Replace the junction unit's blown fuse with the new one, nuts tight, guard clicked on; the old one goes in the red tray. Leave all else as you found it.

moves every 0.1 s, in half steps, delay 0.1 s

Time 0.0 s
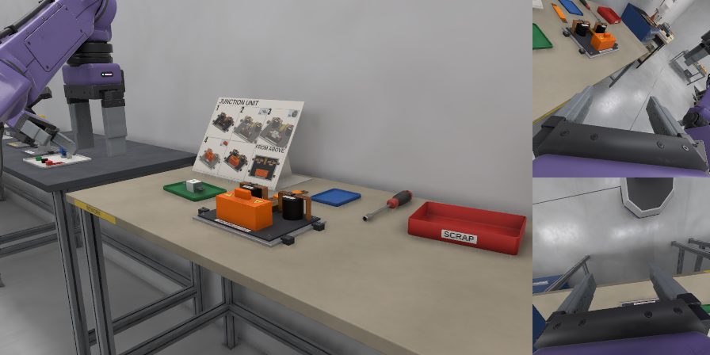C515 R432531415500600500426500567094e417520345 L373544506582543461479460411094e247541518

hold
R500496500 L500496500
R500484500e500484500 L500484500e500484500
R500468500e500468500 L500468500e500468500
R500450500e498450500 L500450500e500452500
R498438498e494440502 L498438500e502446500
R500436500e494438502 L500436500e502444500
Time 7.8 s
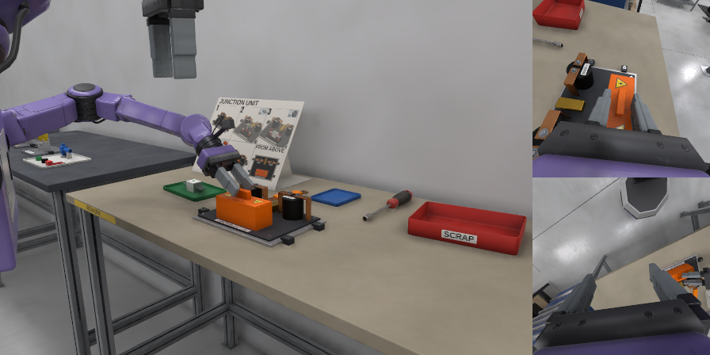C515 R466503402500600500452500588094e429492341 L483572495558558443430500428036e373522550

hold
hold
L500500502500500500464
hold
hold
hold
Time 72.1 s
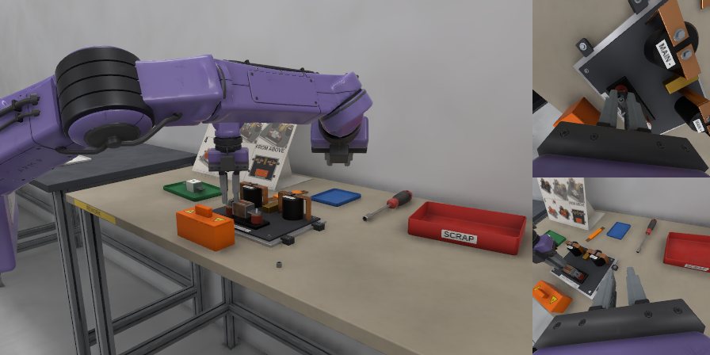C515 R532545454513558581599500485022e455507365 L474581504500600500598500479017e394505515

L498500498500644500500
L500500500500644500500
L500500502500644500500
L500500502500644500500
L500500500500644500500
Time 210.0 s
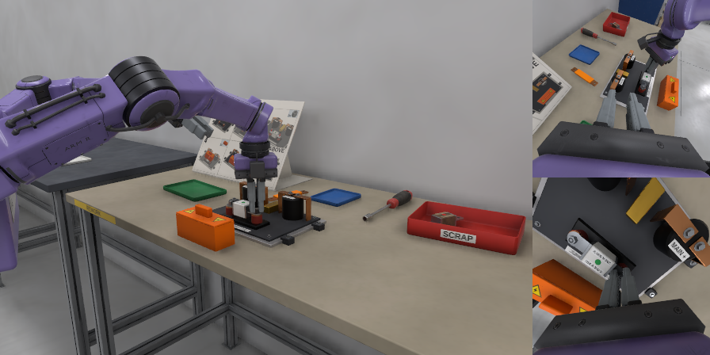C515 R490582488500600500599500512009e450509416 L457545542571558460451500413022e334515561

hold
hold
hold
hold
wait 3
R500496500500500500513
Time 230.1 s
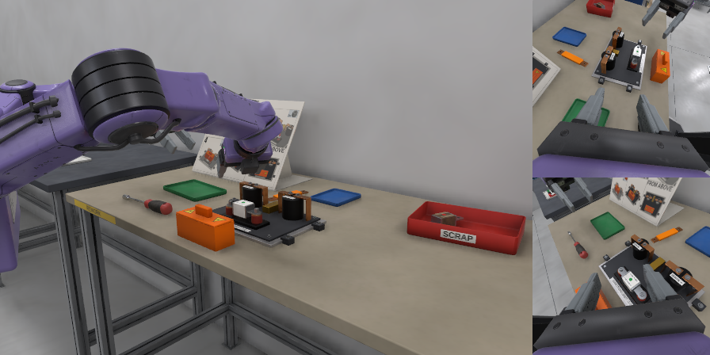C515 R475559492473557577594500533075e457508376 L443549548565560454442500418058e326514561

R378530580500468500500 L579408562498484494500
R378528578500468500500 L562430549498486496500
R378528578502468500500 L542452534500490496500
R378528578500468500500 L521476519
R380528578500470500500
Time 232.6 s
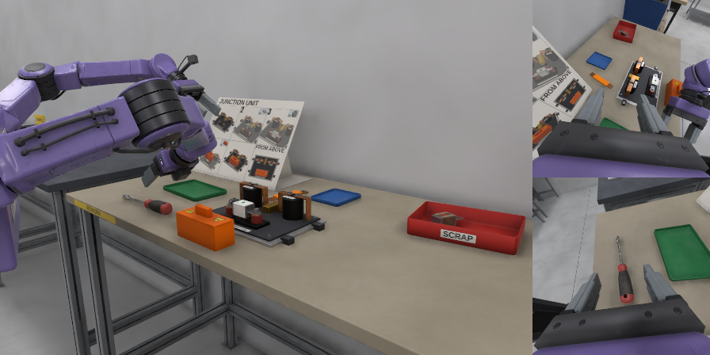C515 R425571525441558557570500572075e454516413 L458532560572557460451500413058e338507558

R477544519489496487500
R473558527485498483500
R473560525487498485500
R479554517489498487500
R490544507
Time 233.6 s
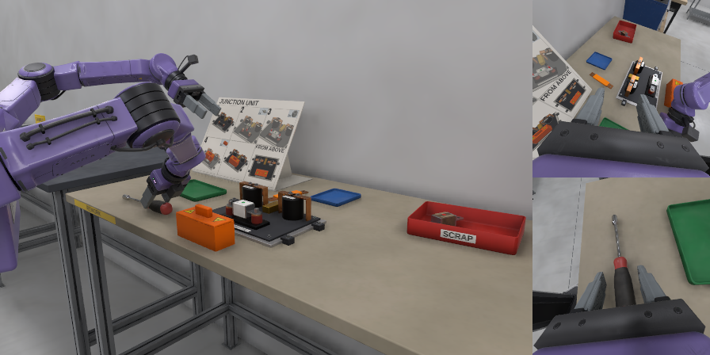C515 R419589530447569549568500574056e448520425 L458532559572557460451500413058e338507558

hold
hold
hold
R500500500500500500460
R500500500500500500460
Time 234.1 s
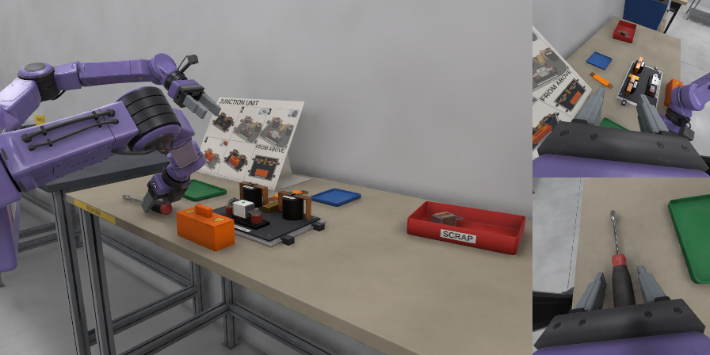C515 R419591530447569549568500574056e448520426 L458532559572557460451500413058e338507558

R500500500500500500460
R500500498500500500490
R500500498500500500490
R500500498500500500490e508512494
Re512522493
R500498500
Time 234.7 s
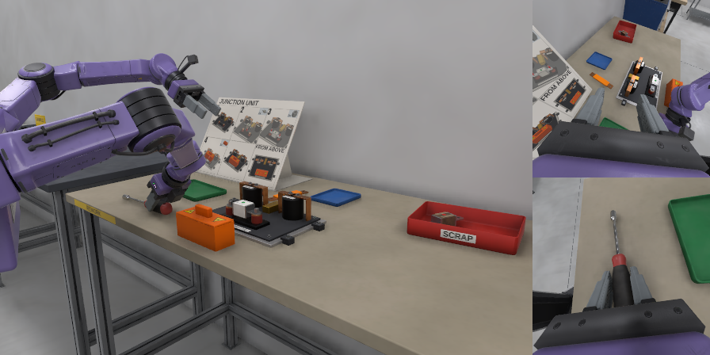C515 R419591530447570549568500574033e449522425 L458532560572557460451500413058e338507559

R500494500e508514492
R500484500
R498466500498500498500
R498446502496500494500
R496420504489500487500
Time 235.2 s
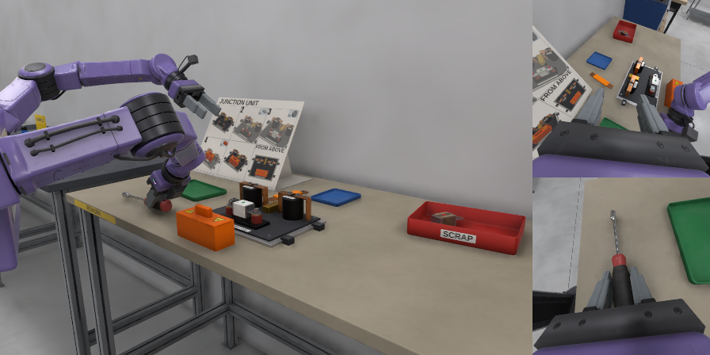C515 R419586530448571548568500574033e449520424 L458532560572557460451500413058e338507559

R492398506481500479500
R490378507472498469500e422402534
R492368506466494462500e406414543
R500366496466486460500e410438543
R515372481470474460500e422460538
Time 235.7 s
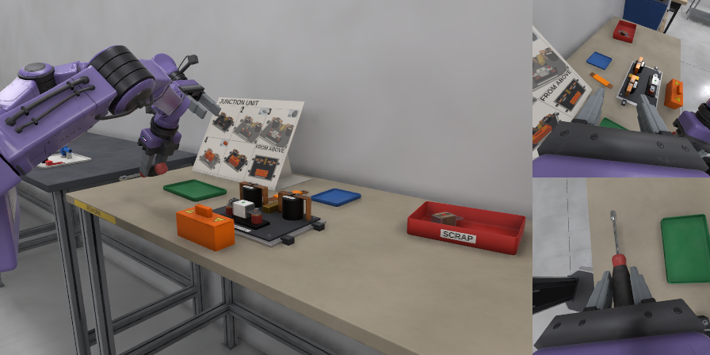C515 R418561531465589530565500576033e433501431 L458532560572557460451500413058e338507559

R534386458476456463500e447476523
R551398437480440463500e467482510
R568414425484426463500
R578426424486418461500
R588440432492414458500
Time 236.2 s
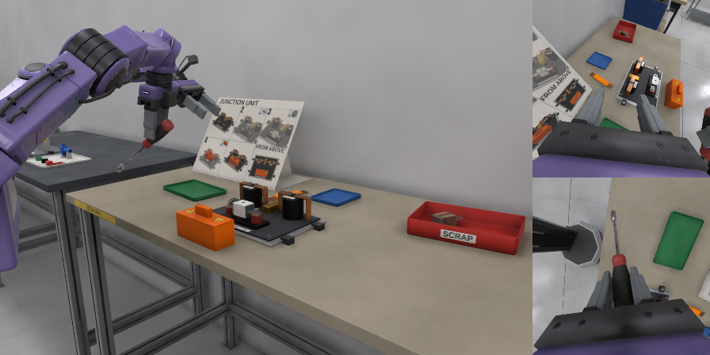C515 R429539518486599505526498597033e426496433 L458532559572557460451500413058e338507559

R593448443496412456500
R595460449502412456500
R597470451508412456500 L500502496
R593478451514412459500e567476395 L499510488498502498500
R589484448520410461500e582494378 L493522476498506498500
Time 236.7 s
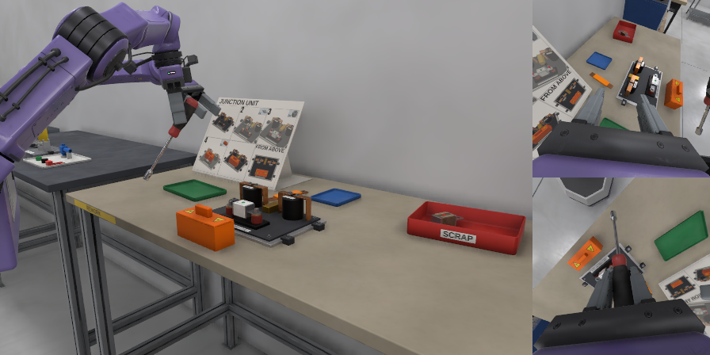C515 R451530506519597512454499589033e433489419 L458533559572557459451500413058e338507559

R585488448526410463500e595518365 L486542453496514494500
R581494448530412467500e595542357 L481562431494522492500
R577496448533412474500e593568357 L476582411493528490500
R573502450535414478500e583592362 L473592401491530488500
R566508453537420484500e568604377 L473592403491530490500
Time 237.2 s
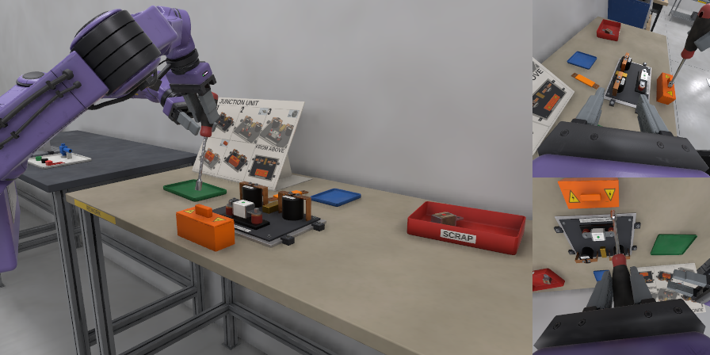C515 R467529496522586545411499545033e453499389 L454546544568551447438500421058e334515562

R558518459533430488500e549604398 L474584411491528490500
R542526468524448493500 L479562433492522492500e499542510
R525532479516464495500 L484544455494514494500
R510530491 L491522478496508498500
R502524496504492498500
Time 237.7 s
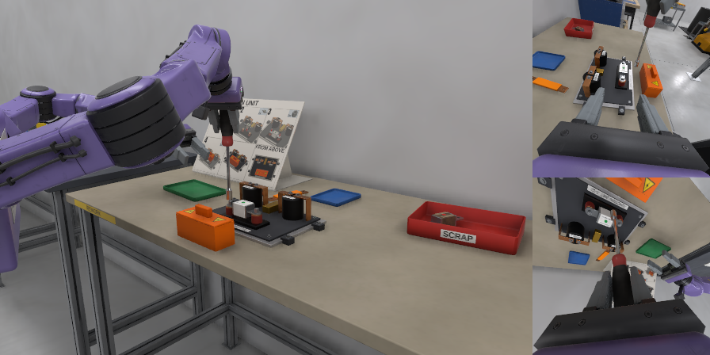C515 R475535489506575566400500509033e460516373 L450560530562544435427500431058e333523564

hold
R500506498
hold
hold
hold
hold
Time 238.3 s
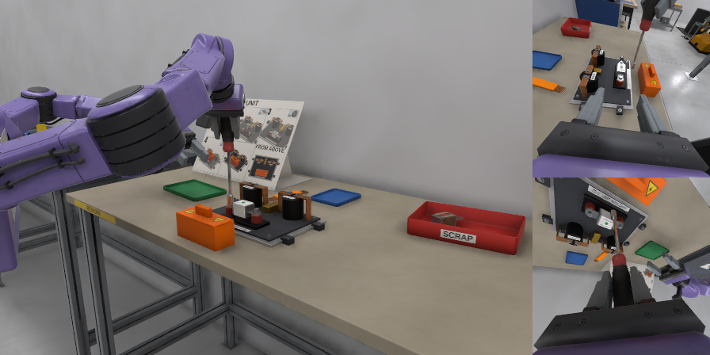C515 R475537489505575566400500508033e460517373 L450560530561544434427500432058e333523564

R500498508500498500500
R497498520
R494496540500494500500
R493496556502494500500
R493496564502492500500
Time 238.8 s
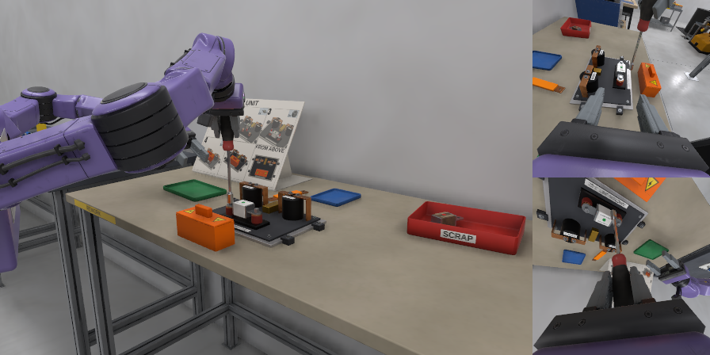C515 R475536495503575566400500505033e460516378 L450560530561544434427500432058e333523564

R493498562502494500500e503504560
R494504546
R495508528502498498500
R499512512
R500510502
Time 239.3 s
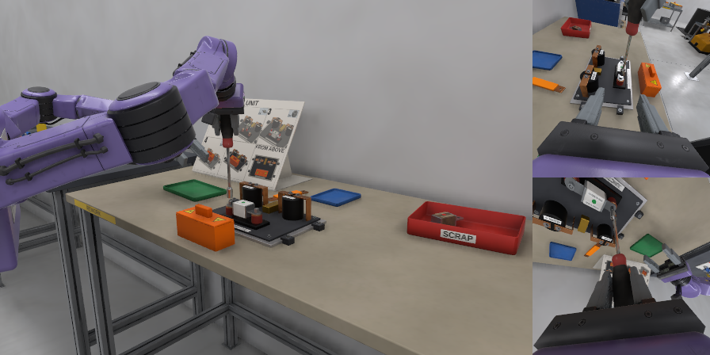C515 R474537504502574567400500502033e461517387 L450560530561544434427500432058e333523564

hold
hold
R498500500
hold
hold
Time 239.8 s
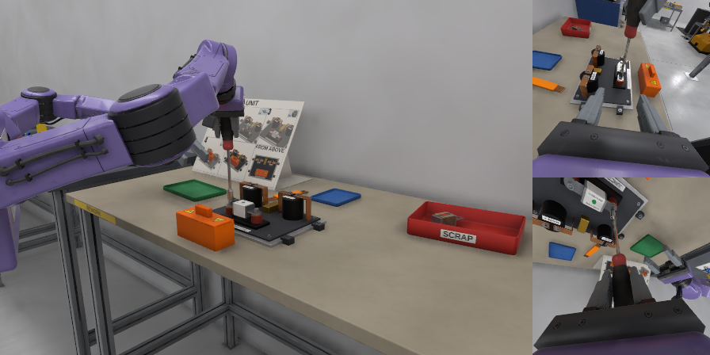C515 R474538504502574567400500502033e461517387 L450560530561544434427500432058e333523564

hold
R500500498
R500502498
R500504498
R500506500
R500506500
R500506500
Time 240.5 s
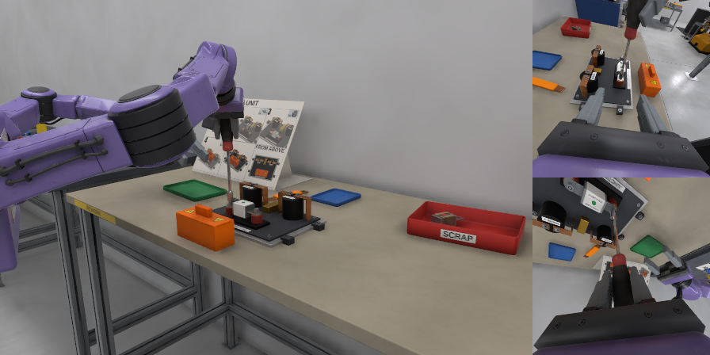C515 R474539504502574567400500502033e461517386 L450560530561544434427500432058e333523564

hold
hold
L500500500
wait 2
R500502500
R500500500
R500498500
R500496500
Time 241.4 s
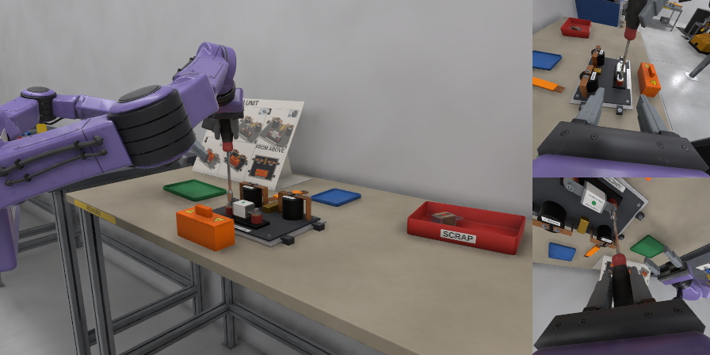C515 R474539504502574567400500502033e461517386 L450560530561544434427500432058e333523564

R498498500
R498500498
R498504498
R500504498
hold
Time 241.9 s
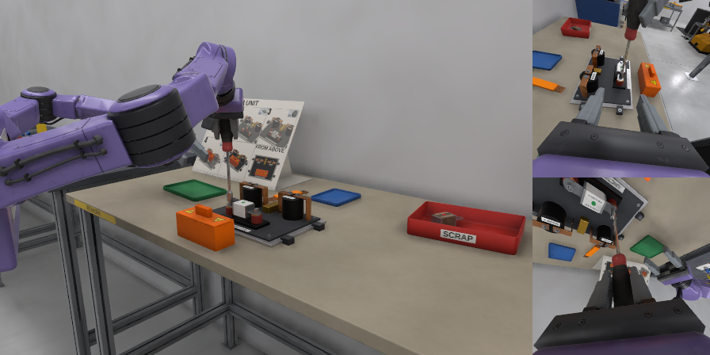C515 R473539504502574567400500502033e461517386 L450560530561544434427500432058e333523564

hold
R502502502
R502498500
hold
R502496500
R500498500
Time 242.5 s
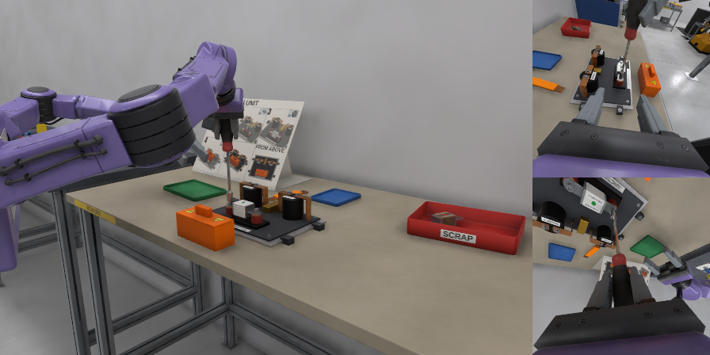C515 R474539504501574567400500502033e461517386 L450560530561544434427500432058e333523564

R500500500
R500504500
R500504500
hold
hold
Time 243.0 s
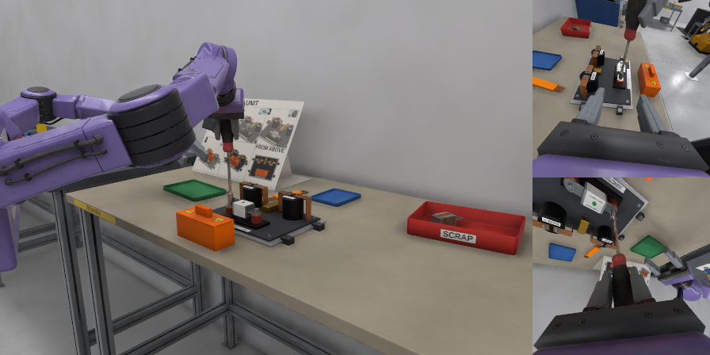C515 R474540504502574567400500502033e461517386 L450560530561544434427500432058e333523564

R500500500
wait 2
R500502500500504500500
R500504500500508500500
R500504500500518500500
R500502498500528500500
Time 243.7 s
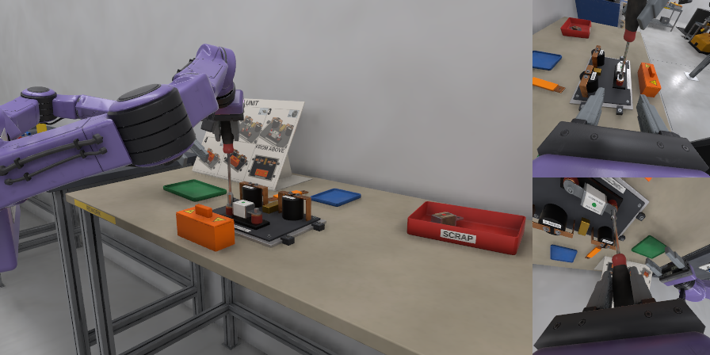C515 R474541504504574567400500506033e461517386 L450560530561544434427500432058e333523564

R500502500500536500500e492474498
R500500498500542500500
R500500500500544500500
R500500500500544502500
R500500500498544502500e483462519
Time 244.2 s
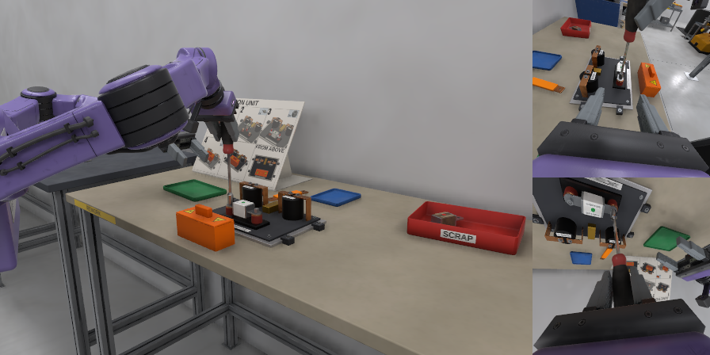C515 R474541504524574563406500535033e458509386 L450560530561544434427500432058e333523564

R500500500498546502500
R500500500498546500500
R500500500500544500500
R500500500500538500500
R502502500500532502500
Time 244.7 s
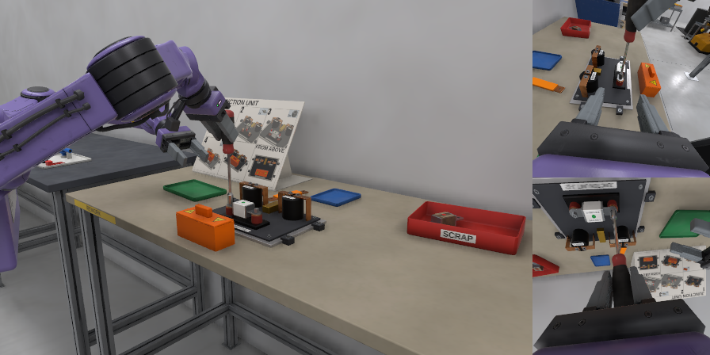C515 R474541504542574552421500562033e454501391 L450560530561544434427500432058e333523564

R502500500500522502500
hold
hold
hold
R500500500500502500500e504506500
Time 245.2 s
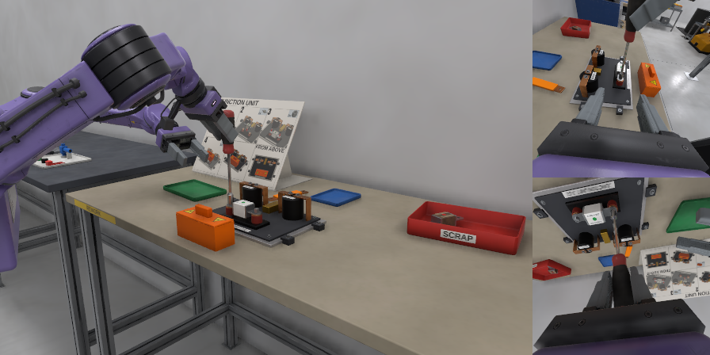C515 R474541504545575549427500568033e452499393 L450560530561544434427500432058e333523564

R500500500500500500500
R500498500500496500500
R502492500500494500500
R502484496500492500500
R504472492502492500500
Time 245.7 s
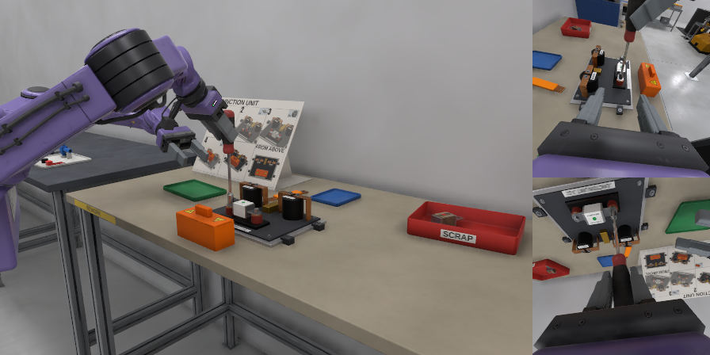C515 R474540504543575550424500566033e453500393 L450560530561544434427500432058e333523564

R511466477502486498500
R520472459500476498500
R537482436500464500500e524542419
R548492418500454502500e527562401
R557498405500446502500e523574395
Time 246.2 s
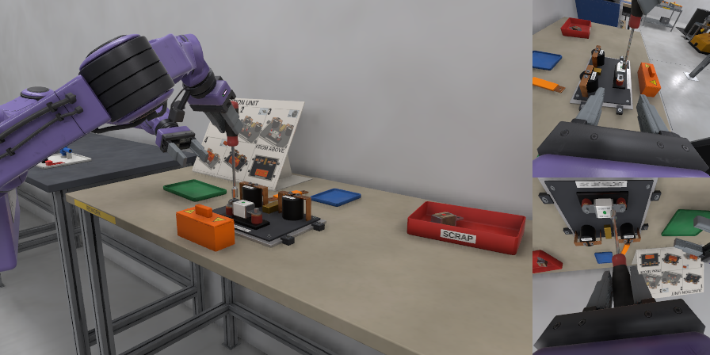C515 R480535494533575558413500549033e457506379 L450560530561544434427500432058e333523564

R557502399500442500500e513572401
R553502405500446500500e506562420
R544502416500452500500e501550440
R533502438500464500500
R522502457500476500500
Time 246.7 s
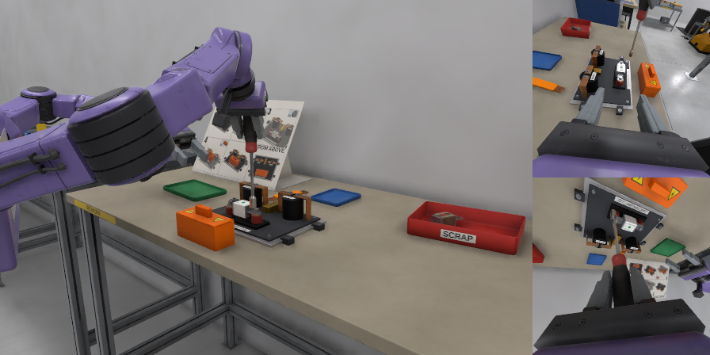C515 R490535475509574566401500513033e458518363 L450560530561544434427500432058e333523564

R511502479500488500500
hold
hold
hold
hold
hold
